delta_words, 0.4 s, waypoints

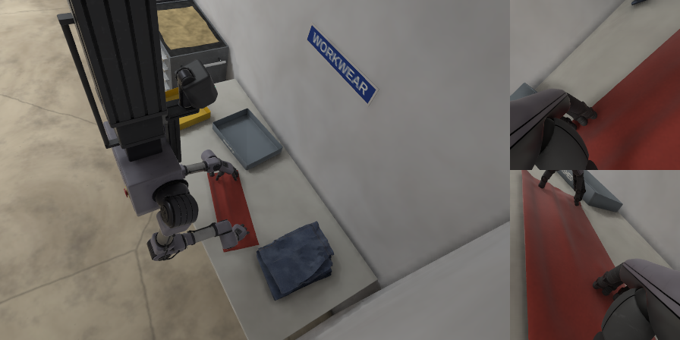R 139 1601 674, 1 100 1, 50 -2 87, 96, tips 15 -8 123, 26 105 125, 5 107 125, -16 106 122, -40 103 103. L 77 1601 1040, 2 100 0, -99 2 -15, 96, tips 16 9 123, 26 -105 125, 5 -106 125, -16 -107 122, -40 -102 103. Base. Camera 2415, 13 81 57, 99 -16 0

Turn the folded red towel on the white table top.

R left 3 down 3 near 1 tipaway 0t501500499i500500500m500499500r500499500l500500500 L left 2 down 3 near 1 tipaway 0t501499500i500499500m500501500r500500500l500500500 B500508487
